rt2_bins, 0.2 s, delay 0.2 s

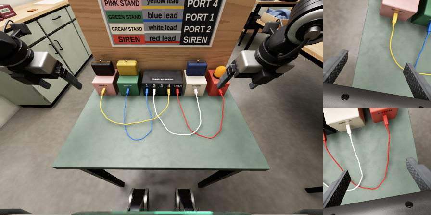R 419 -244 197, 35 0 -94, 0 -100 0, 97. L 421 329 194, 35 0 -94, -1 -100 0, 97. Base. Head 0 50. Camera 117 0 446, 64 0 -77, 0 -100 0

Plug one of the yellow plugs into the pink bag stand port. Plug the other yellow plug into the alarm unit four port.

0 119 104 132 128 129 128 0 120 132 132 128 127 128 0 128 128 128 128 128
